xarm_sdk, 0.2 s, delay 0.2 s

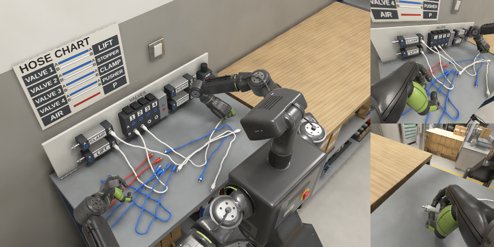R 494 -308 32, 5 -44 -90, -99 -11 0, 2, tips 18 34 106, 19 58 108, 6 45 63, -10 43 56, -22 41 51. L 362 341 182, -17 -65 -74, -97 26 -1, 14, tips 17 -26 107, 17 -68 108, 7 -44 74, -10 -41 66, -21 -39 60. Base. Camera -284 616 1147, 55 -46 -70, -67 -74 -4
right.set_servo_cartesian([494.0, -308.5, 32.4, 179.9, -26.2, -83.5])
right.set_gripper_position(22)
right.move_thumb(17.8, 33.9, 105.9)
right.move_index(19.1, 57.5, 107.7)
right.move_middle(6.3, 45.3, 62.7)
right.move_ring(-9.9, 42.8, 55.9)
right.move_little(-21.7, 41.0, 51.1)
left.set_servo_cartesian([361.6, 341.1, 181.7, -179.5, -42.1, -105.3])
left.set_gripper_position(128)
left.move_thumb(17.0, -26.2, 106.5)
left.move_index(17.1, -67.8, 107.8)
left.move_middle(6.7, -43.7, 74.3)
left.move_ring(-9.8, -40.7, 65.7)
left.move_little(-21.5, -38.9, 59.5)
base.move(0.0, 0.0, 0.0)

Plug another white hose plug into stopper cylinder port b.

right.set_servo_cartesian([489.1, -307.6, 35.5, 179.9, -25.8, -89.1])
right.set_gripper_position(0)
right.move_thumb(19.7, 50.5, 96.2)
right.move_index(21.7, 41.0, 97.0)
right.move_middle(6.3, 44.5, 63.2)
right.move_ring(-10.0, 43.1, 55.8)
right.move_little(-21.3, 41.1, 51.0)
left.set_servo_cartesian([361.6, 341.3, 181.6, -179.5, -42.1, -105.3])
left.set_gripper_position(131)
left.move_index(16.8, -67.6, 107.8)
left.move_middle(6.7, -43.7, 73.8)
left.move_little(-21.3, -38.9, 59.6)
